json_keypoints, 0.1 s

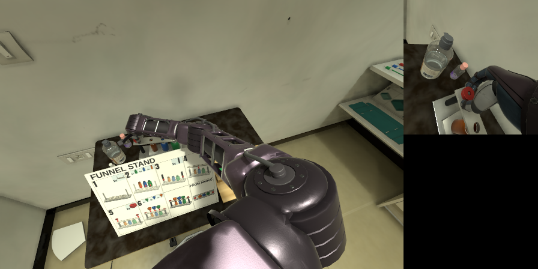R 641 -123 130, 0 0 -100, 100 0 0, 26, tips 12 19 104, 20 58 105, 5 58 105, -8 33 55, -18 33 50. Base. Head -42 52. Camera 106 -53 742, 45 -41 -79, -68 -74 0
{"arm": {"points": [641.8, -122.9, 249.6, 618.1, -123.5, 129.7, 664.4, -123.3, 129.5], "thumb": [12.0, 18.8, 104.1], "index": [19.8, 57.6, 104.7], "middle": [5.5, 57.8, 104.9], "ring": [-7.9, 33.3, 55.5], "little": [-18.0, 33.2, 49.9]}, "base": [0.0, 0.0, 0.000], "head": [-0.741, 0.914]}

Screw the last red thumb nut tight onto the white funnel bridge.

{"arm": {"points": [642.3, -124.1, 250.6, 622.6, -128.9, 130.5, 662.5, -118.2, 130.6], "thumb": [13.0, 25.7, 103.2], "index": [20.0, 57.5, 105.1], "middle": [5.5, 57.3, 105.0], "ring": [-7.9, 33.9, 54.8], "little": [-17.9, 33.2, 50.3]}, "base": [-0.1, 0.0, 0.000], "head": [-0.740, 0.914]}
